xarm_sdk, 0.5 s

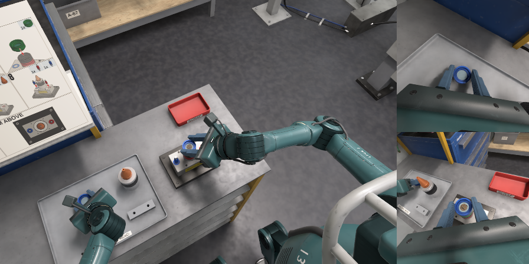R 495 84 128, 62 45 -64, 58 -82 -1, 39. L 535 416 25, 70 28 -66, 36 -93 -1, 40. Base. Camera 190 246 845, 40 -25 -88, -50 -87 2
right.set_servo_cartesian([494.8, 83.6, 128.1, -179.4, -50.0, 34.8])
right.set_gripper_position(302)
left.set_servo_cartesian([535.2, 415.9, 25.3, -178.8, -48.8, 20.1])
left.set_gripper_position(306)
base.move(0.0, 0.0, 0.0)

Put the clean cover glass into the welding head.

right.set_servo_cartesian([496.1, 77.0, 149.7, -179.4, -50.0, 34.8])
right.set_gripper_position(276)
left.set_servo_cartesian([534.6, 414.1, 38.4, -178.8, -48.8, 19.8])
left.set_gripper_position(267)
base.move(-0.1, 0.2, 0.0)
